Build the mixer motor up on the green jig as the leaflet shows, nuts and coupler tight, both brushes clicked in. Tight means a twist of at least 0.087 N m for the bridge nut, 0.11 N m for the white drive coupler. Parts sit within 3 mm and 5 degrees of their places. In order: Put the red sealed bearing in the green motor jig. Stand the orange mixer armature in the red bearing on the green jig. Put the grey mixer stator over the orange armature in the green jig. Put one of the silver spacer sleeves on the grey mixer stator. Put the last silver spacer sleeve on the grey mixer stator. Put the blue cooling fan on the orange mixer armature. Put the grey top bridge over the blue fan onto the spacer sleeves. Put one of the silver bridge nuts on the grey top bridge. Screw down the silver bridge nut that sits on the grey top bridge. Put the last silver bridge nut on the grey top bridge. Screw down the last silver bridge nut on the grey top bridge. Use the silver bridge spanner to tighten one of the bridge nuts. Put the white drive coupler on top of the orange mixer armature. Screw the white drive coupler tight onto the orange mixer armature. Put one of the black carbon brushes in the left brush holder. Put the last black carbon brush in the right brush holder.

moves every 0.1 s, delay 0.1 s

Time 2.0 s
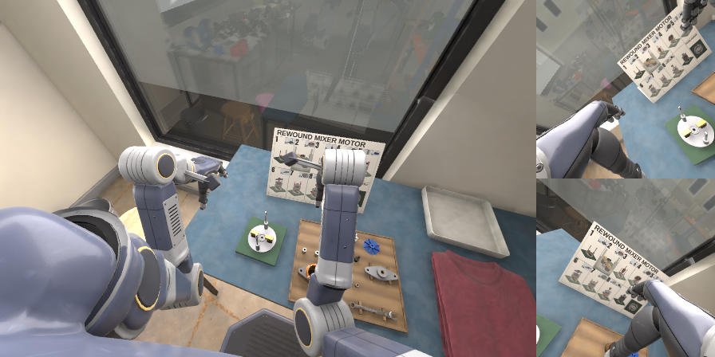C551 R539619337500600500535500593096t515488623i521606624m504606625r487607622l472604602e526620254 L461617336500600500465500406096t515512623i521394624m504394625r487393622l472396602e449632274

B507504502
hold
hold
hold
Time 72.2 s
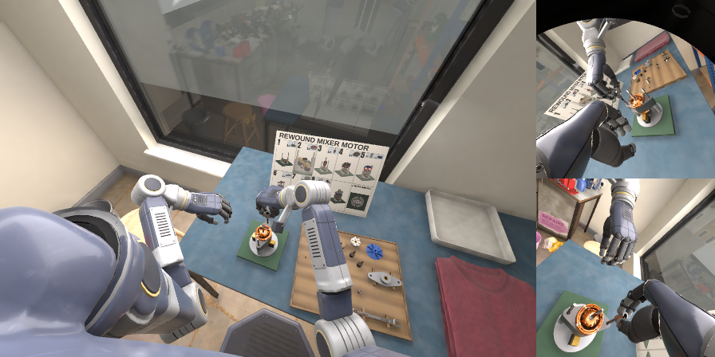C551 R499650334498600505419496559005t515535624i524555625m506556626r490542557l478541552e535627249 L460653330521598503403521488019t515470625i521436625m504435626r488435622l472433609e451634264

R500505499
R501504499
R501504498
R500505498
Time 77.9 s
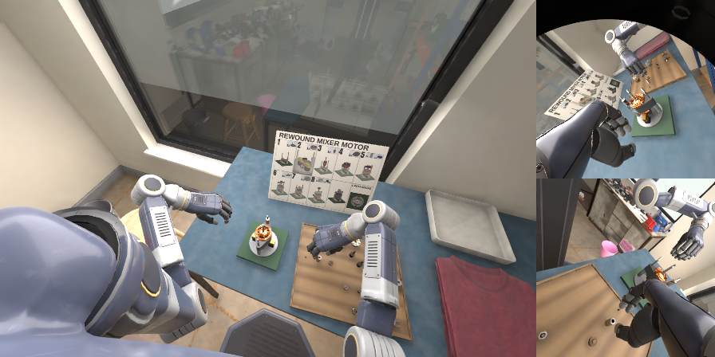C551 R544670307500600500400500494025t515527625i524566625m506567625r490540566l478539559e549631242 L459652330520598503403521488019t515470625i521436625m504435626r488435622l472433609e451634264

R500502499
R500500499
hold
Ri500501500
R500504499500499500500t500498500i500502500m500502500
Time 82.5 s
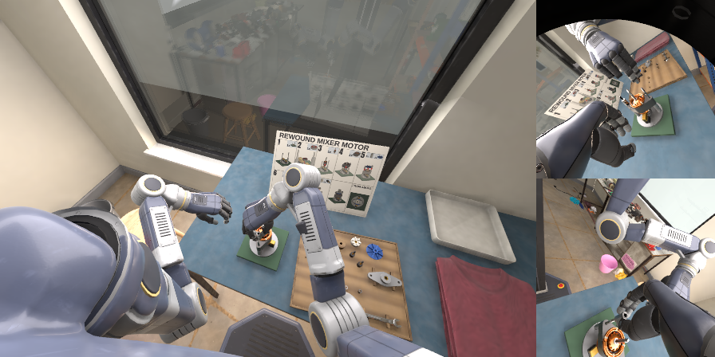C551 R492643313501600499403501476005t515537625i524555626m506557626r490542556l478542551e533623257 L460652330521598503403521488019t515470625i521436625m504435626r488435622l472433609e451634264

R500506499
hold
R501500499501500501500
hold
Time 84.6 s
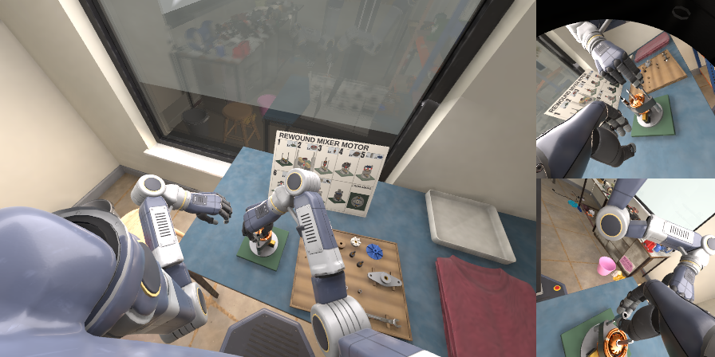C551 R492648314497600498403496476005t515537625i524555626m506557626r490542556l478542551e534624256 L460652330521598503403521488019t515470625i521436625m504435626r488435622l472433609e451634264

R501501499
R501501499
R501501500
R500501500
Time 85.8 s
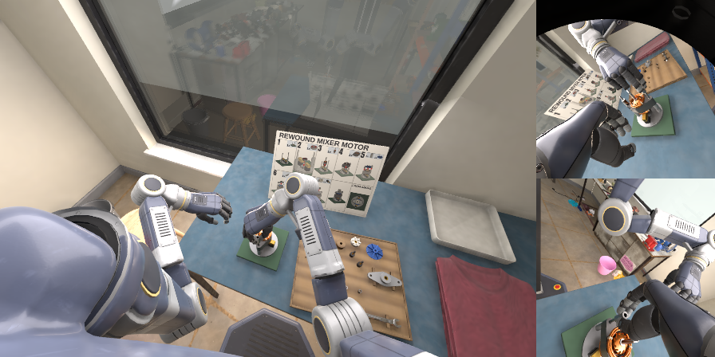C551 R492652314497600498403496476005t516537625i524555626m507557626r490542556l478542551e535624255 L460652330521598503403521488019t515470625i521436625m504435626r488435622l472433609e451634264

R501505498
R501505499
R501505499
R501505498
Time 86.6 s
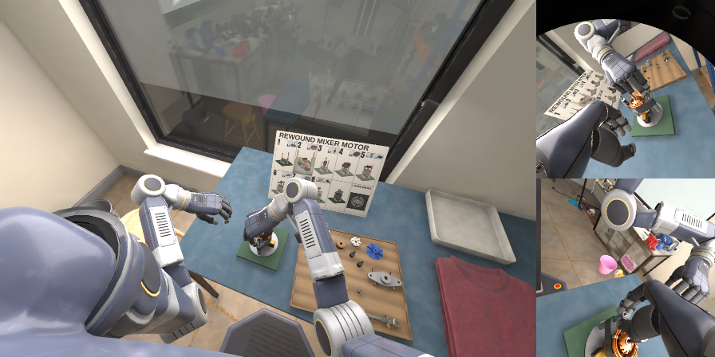C551 R492657314497600498403496476004t516537625i524555626m507557626r490542556l478542551e535625254 L460652330521598503403521488019t515470625i521436625m504435626r488435622l472433609e451634264

R501505499
R501505499
R500504499
R500504499
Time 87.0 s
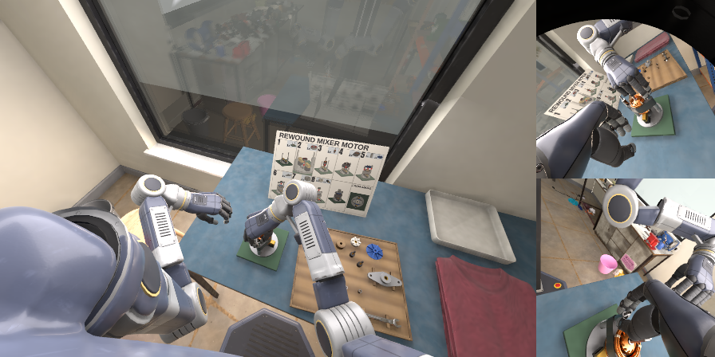C551 R492659314497600498403496476004t516537625i524555626m507557626r490542556l478542551e536626253 L460652330521598503403521488019t515470625i521436625m504435626r488435622l472433609e451634264

hold
R501499499i499495498m499494497r500501500
Rt500510497
hold
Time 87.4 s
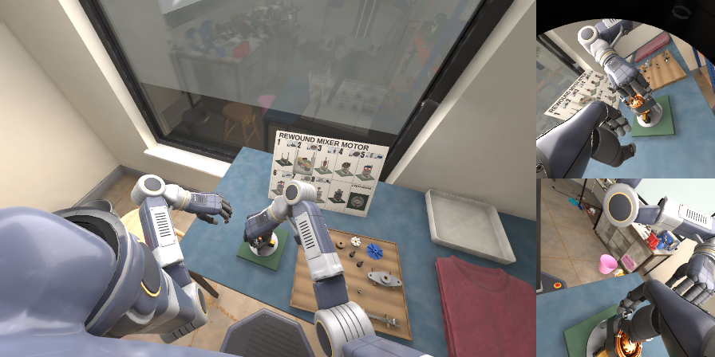C551 R492660314496600498403496476004t516537625i524555626m506557625r490543556l478542551e536626253 L460652330521598503403521488019t515470625i521436625m504435626r488435622l472433609e451634264

Ri498495498
Rm500495498r500500499
hold
Rt500509497i499495498
Rt500504499i500498499m500498499
Rt500499500i500501500m500501500r500500501
Rt500498500i500502500m500502500
Rt500497500i500503500m500503500
Rt500496500i500504500m500504500
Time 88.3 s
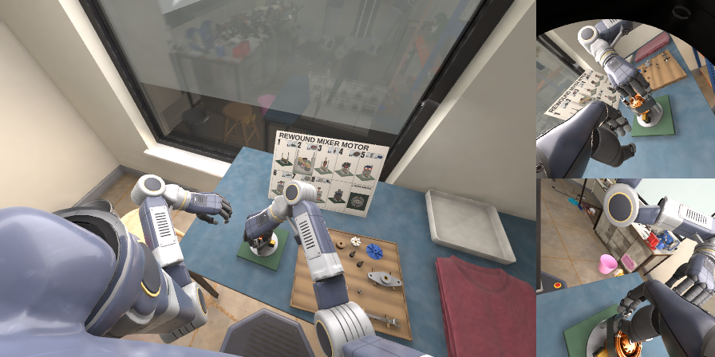C551 R492660314497600498403496476008t515535625i524557626m506558625r490543557l478542551e536626253 L460652330521598503403521488019t515470625i521436625m504435626r488435622l472433609e451634264

Rt500492500i501511500m500509500r500499502l500499501
Ri499509500m500507500l501498505
Ri499506500r500498506l500499503
Rl501498505
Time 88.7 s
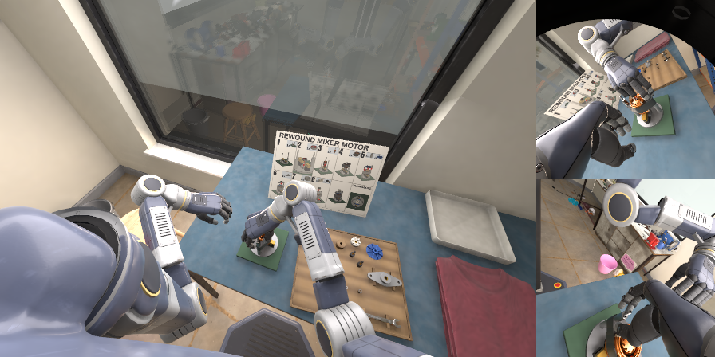C551 R492660314497600498403496476024t515528625i524566626m506566625r490542559l478540554e536626253 L460652330521598503403521488019t515470625i521436625m504435626r488435622l472433609e451634264

Rr500500504l500499504
R500496498r500501503
R500490498r500500502l500500502
R500487499r500500502
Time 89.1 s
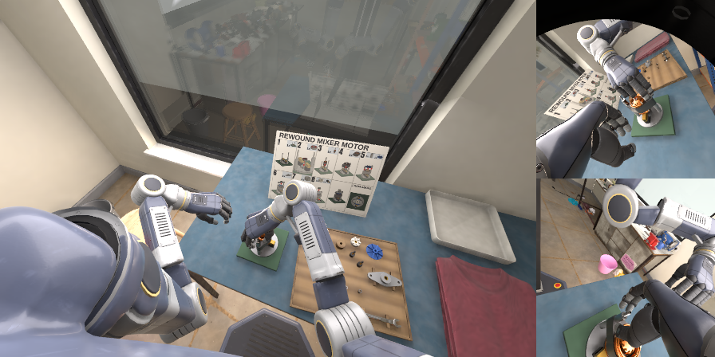C551 R492658314497600498403496476025t515527625i524567626m506567625r490541564l478539558e536626253 L460652329521598503403521488019t515470625i521436625m504435626r488435622l472433609e451634264

R500486499r500499501l501500501
R503483499500501500500r500499501
R506480499499502500500
R519484499498507500500
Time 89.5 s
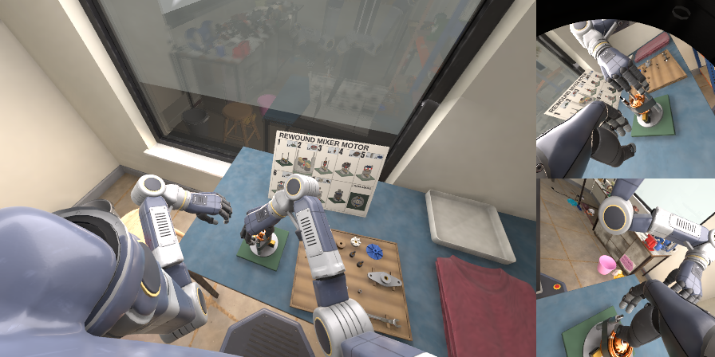C551 R492652314496600498403496477025t515527625i524567626m506567625r490540566l479539559e535625254 L460652329521598503403521488019t515470625i521436625m504435626r488435622l472433609e451634264

R534491499498512499500
R545497499497515499500
R551499500497517499500
R553501501497518499500
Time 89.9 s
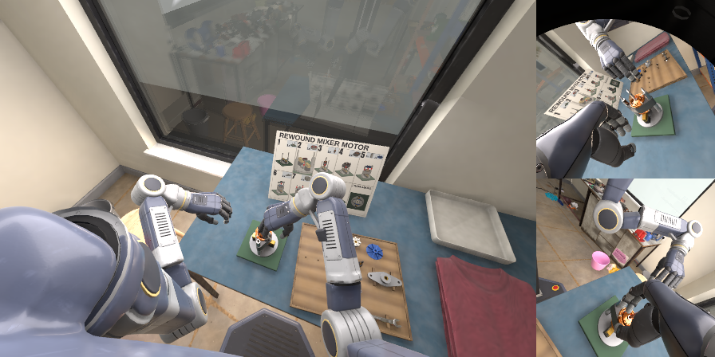C551 R508648314496600495400496496025t515527625i524567626m506567625r490540566l479539559e539627252 L460652330521598503403521488019t515470625i521436625m504435626r488435622l472433609e451634264

R553503500496517500500
R553504500496517500500
R552505500497517499500
R552507501497518500500e506501500
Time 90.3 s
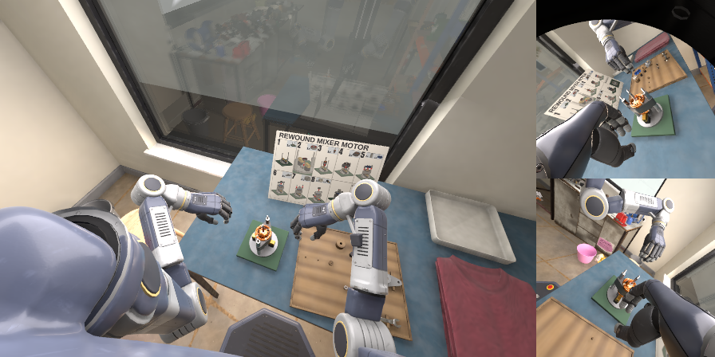C551 R532650314495599491403497524025t515527625i524567626m506567625r490540566l479539559e544629249 L459652330521598503403521488019t515470625i521436625m504435626r488435622l472433609e451634264

R552508501496518500500
R552509501496517500500
R553510501497517500500
R553511501497517501500
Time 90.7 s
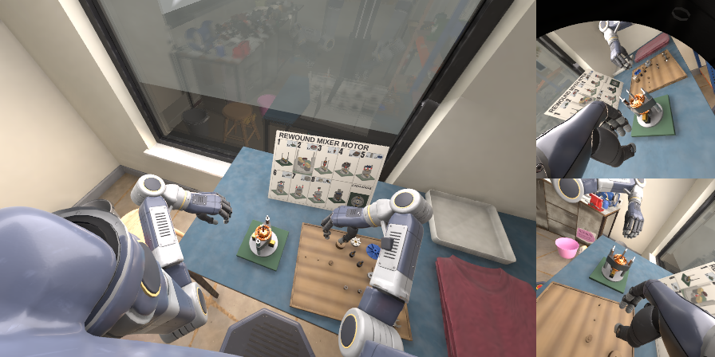C551 R555653314490599487413498550025t515527625i524567626m506567625r490540566l479539559e548629249 L459652330521598503403521488019t515470625i521436625m504435626r488435622l472433609e451634264

R552511500497518501500
R550512500498518501500
R549513500498517501500
R546515500498516501500
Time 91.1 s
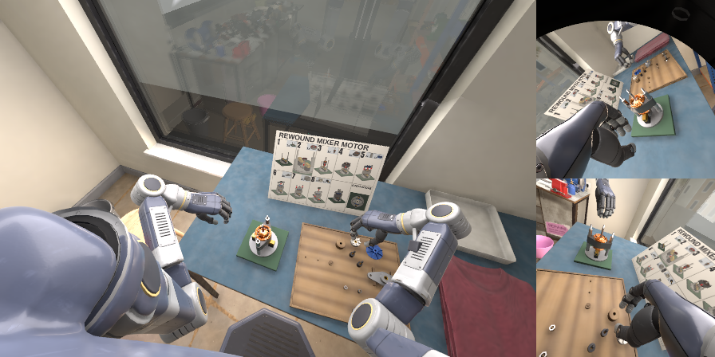C551 R577659314484598486430499571025t515527625i524567626m506567625r490540566l479539559e554628253 L459652330520598503403521488019t515470625i521436625m504435626r488435622l472433609e451634264

R542517500498516501500
R535518500498514501500
R528519499498512501500
R519520498499509501500e506497504
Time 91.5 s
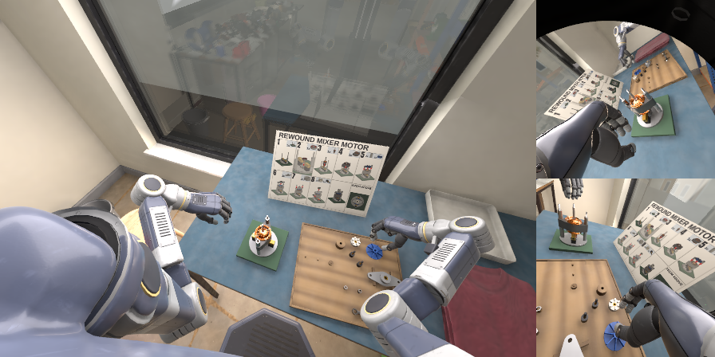C551 R594667314478597487448500585025t515527625i524567626m506567625r490540566l479539559e561625256 L459652329520598503403521488019t515470625i521436625m504435626r488435622l472433609e451634264

R510519499500506500500e501498502
R503514499500503499500
R500510498
R499506498
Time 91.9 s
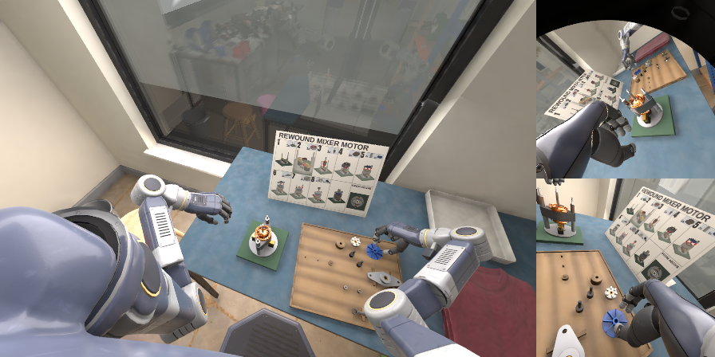C551 R599675314477596488455500589025t515527625i524567626m506567625r490540566l479539559e563625257 L459652329520598503403521488019t515470625i521436625m504435626r488435622l472433609e451634264

hold
hold
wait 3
R499499500
hold
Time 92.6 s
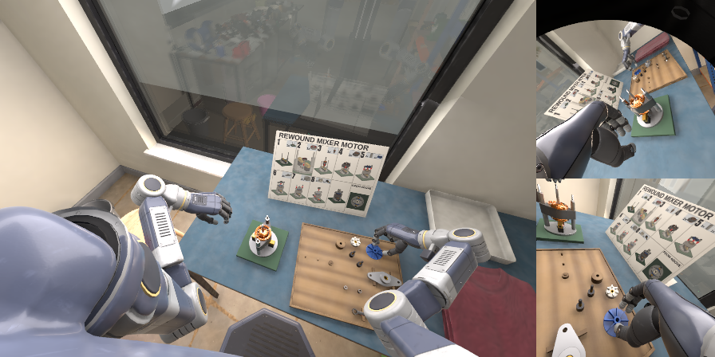C551 R598676314477597488455500589025t515527625i524567626m506567625r490540566l479539559e562625257 L459652329520598503403521488019t515470625i521436625m504435626r488435622l472433609e451634264

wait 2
Rt500498500i500503501m500498499
Rt499489502i498514503m499488491
Rt499475501i495527501m499481474
Rt500468499i496529499m500479457
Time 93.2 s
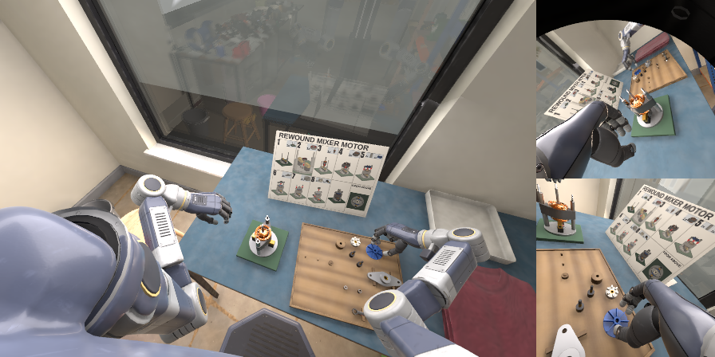C551 R598676314477597488455500589032t515521626i523576628m505560620r490540566l479539559e562625257 L459652329520598503403521488019t515470625i521436625m504435626r488435622l472433609e451634264

Rt501472497i495525496m501489461
Rm501498478
Rt500492498i496506498m501500491
Rm500499496
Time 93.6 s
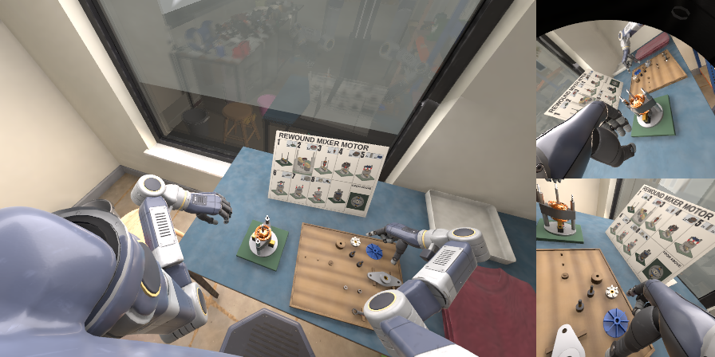C551 R598676314477597488455500589069t515489624i517603625m506544578r490540566l479539559e562625257 L459652329520598503403521488019t515470625i521436625m504435626r488435622l472433609e451634264

Rt500501500i499498500m500499497
R498503499t500509501i499489501
R497508499501501501500t500512501i500484501
R497511499t500514501i500486501
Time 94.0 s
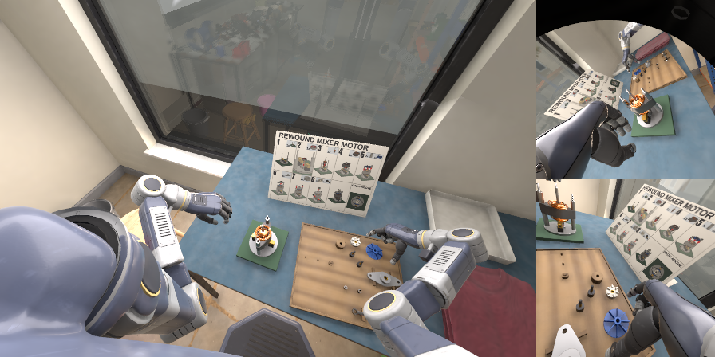C551 R598677314477597488455500589062t515493624i515597625m506543574r490540566l479539559e562625257 L459652329520598503403521488019t515470625i521436625m504435626r488435622l472433609e451634264

R498511499t500512500i500488500
R498511499t500512500i500489500
R499510499t500512500i500496500
R500509499t500505500i500496500
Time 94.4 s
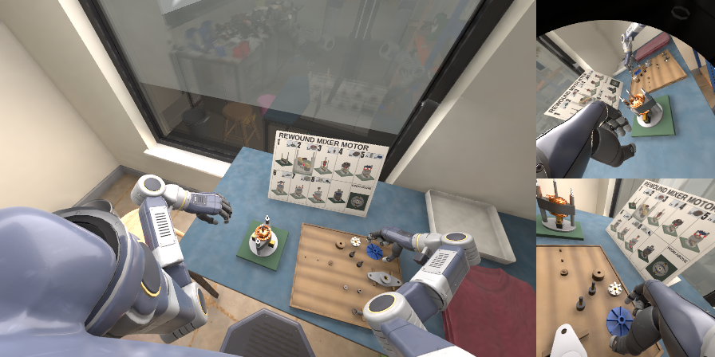C551 R597682314476596489456499590039t515509624i515581625m506544574r490540566l479539559e562625256 L459652329520598503403521488019t515470625i521436625m504435626r488435622l472433609e451634264

R500507499t500504500i500498500
R499504499t500499500i500499500
Rt500504500i500495500m500500499r500500499l500500499
Rt500499500i500499500m501500500r500501500l499500500
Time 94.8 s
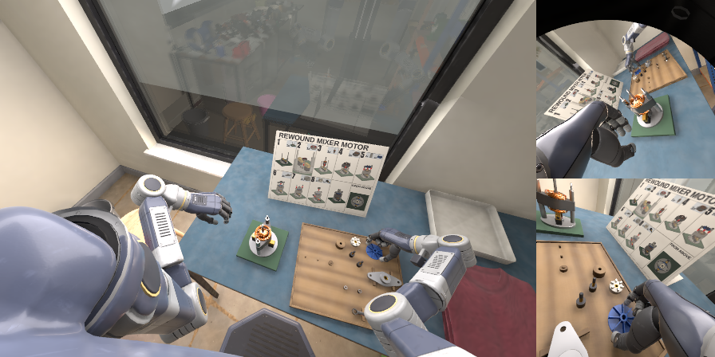C551 R597685314476596489456499590033t515513625i515579626m506544574r490540566l479539559e562625256 L459652329520598503403521488019t515470625i521436625m504435626r488435622l472433609e451634264

Rt500504500i500495500m500500499l500500499
Rt500501500i500501500m500500501r500500501l500500501
R501499500t500501500
R502500500500499499500
hold
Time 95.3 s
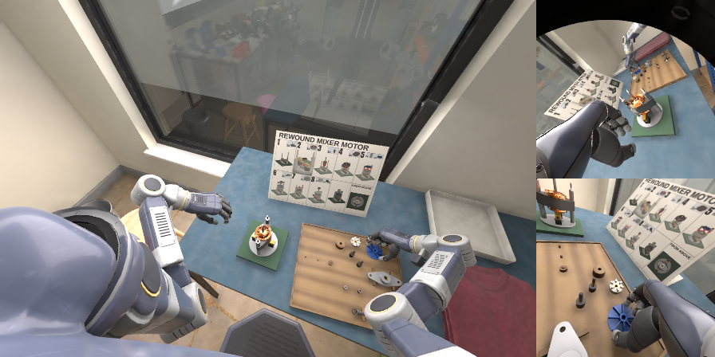C551 R597685315476596489456499590030t515516625i515577626m506543574r490540566l479539560e563625256 L459652329520598503403521488019t515470625i521436625m504435626r488435622l472433609e451634264

R501500499i500501500
R501500499
R500501499
R500499499
hold
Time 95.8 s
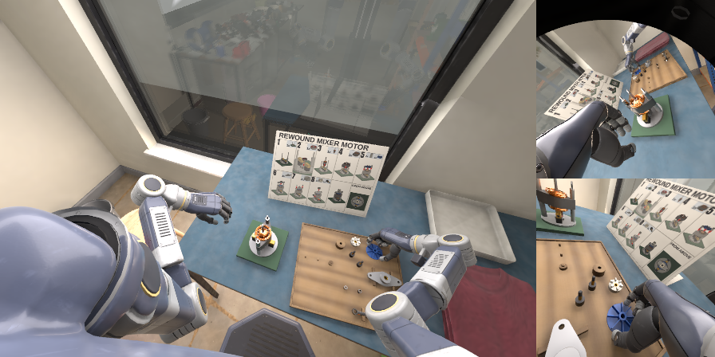C551 R598685315477597489455500589030t516516625i515578626m506544575r490540566l479539560e563625256 L459652330520598503403521488019t515470625i521436625m504435626r488435622l472433609e451634264

hold
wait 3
Rt500501500i500499500
R499500499t500505500i500495500
hold
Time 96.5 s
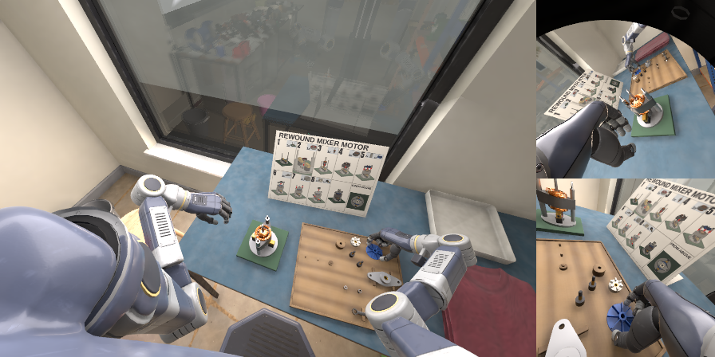C551 R598685315477597489455500589030t515516625i515578626m506544575r490540566l479539560e563625256 L459652329520598503403521488019t515470625i521436625m504435626r488435622l472433609e451634264

Rt500505500i500495500
Rt500505500i500495500
R500498499i500495500
R500494499t500501500i500498500
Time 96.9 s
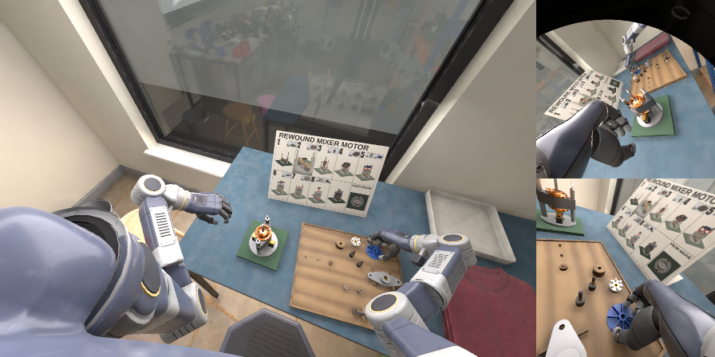C551 R598685315477597489455500589023t516520625i515574626m506543575r490540566l479539560e563625256 L459652330520598503403521488019t515470625i521436625m504435626r488435622l472433609e451634264

R499490499t500505499i501494499m500500498r500500498l500500499
R498489500500499500500t500506499i501493499m500500497r500500497l501500497
R494488500500497500500t500504499i500495499m500500497
R488485500500495500500m500500497r500500497
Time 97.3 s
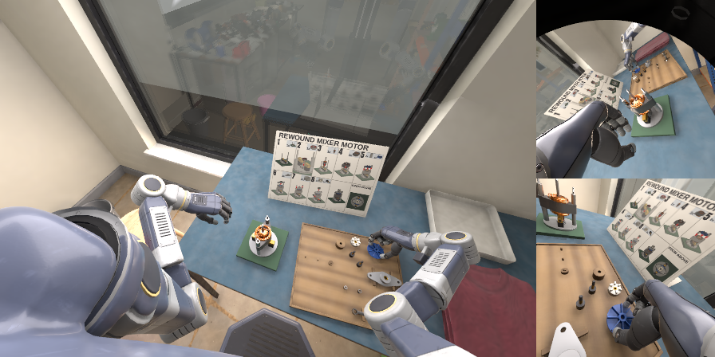C551 R597681315477597488454500589023t515520625i516573626m506544572r490540564l479539558e562625256 L459652329520598503403521488019t515470625i521436625m504435626r488435622l472433609e451634264

R479482501500493501500m500500497l500500498
R471480502500490501500m500500497r500501498
R464477502500488500500
R458475502500487500500
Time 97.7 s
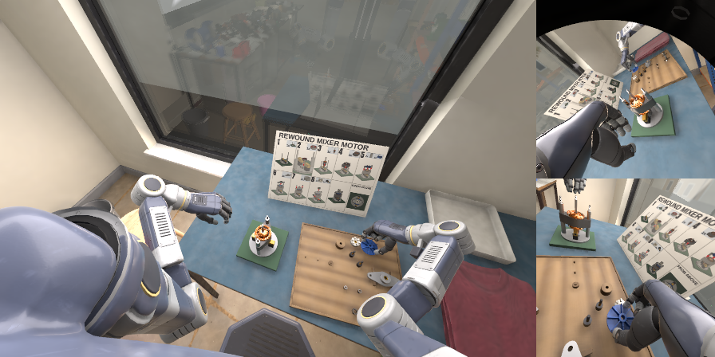C551 R587673316479597485443500582024t515519625i515573626m506544569r490540562l479539556e559626255 L459652329520598503403521488019t515470625i521436625m504435626r488435622l472433609e451634264

R455475502500486500500
R455475503500486501500
R455476504499486501500t500506499r500501499l500501499
R454477504499486501500i501495499m500500499r500501498
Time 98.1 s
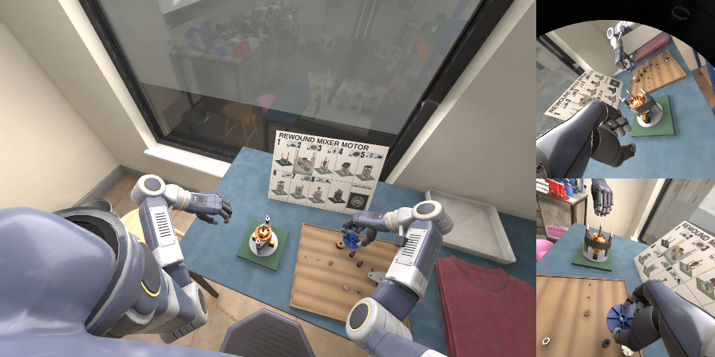C551 R567662317483597481427500568024t515519625i515573626m506544568r490541561l479539556e553627253 L459652330520598503403521488019t515470625i521436625m504435626r488435622l472433609e451634264

R453477504500486501500t501507499i501494499m500501498l500501498
R453478505500486500500e486495509
R452480505500486500500t501506499i500495499e485494511
R452481503500486501500t500505499i500496499e486494510
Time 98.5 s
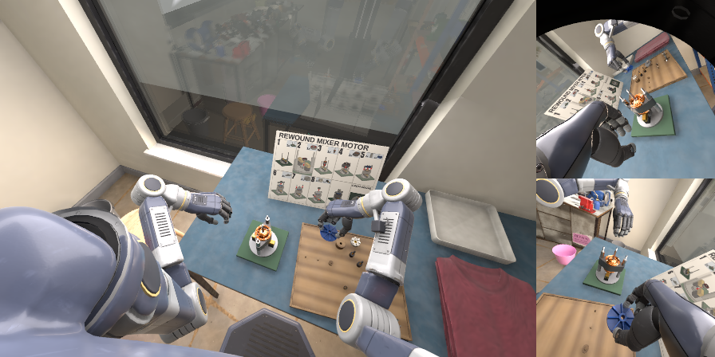C551 R546652320487597477414501550024t515520624i515573626m506544567r490542560l479540554e548626256 L459652329520598503403521488019t515470625i521436625m504435626r488435622l472433609e451634264

R453482502500486501500m500499501l500500501
R454482502500486501500
R453484502500486501500r500500501
R452486502500486500500
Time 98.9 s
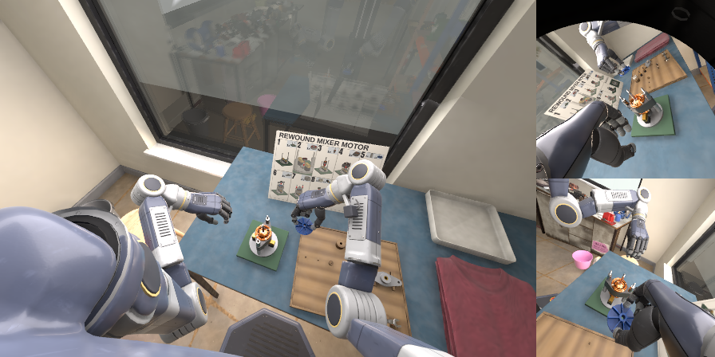C551 R525644322492596475405500530024t514520624i515573625m506544567r490542560l478540554e542623260 L459652329520598503403521488019t515470625i521436625m504435626r488435622l472433609e451634264

R453488503500487500500
R457489503501488501500
R462493502501489501500
R467498502500491501500
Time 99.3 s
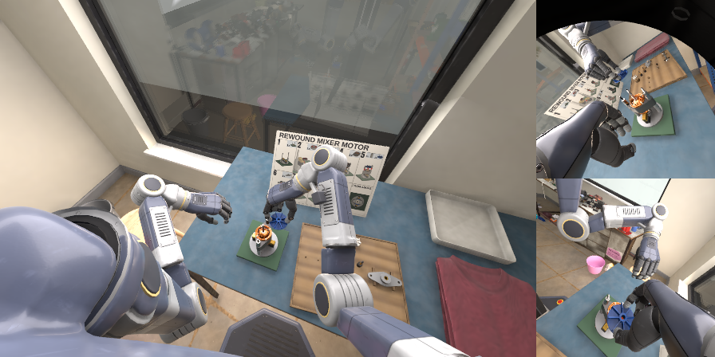C551 R505639324497597474401500510023t514520624i515573625m506544567r490542560l478540555e536618266 L460652329521598503403521488019t515470625i521436625m504435626r488435622l472433609e451634264

R475504501500493501500t501506499i501494499
R484510500501494500500r500500499l501500499
R492511499501496500500t501507499i501493499m500501499r500500498
R498509499t501505499i500495499
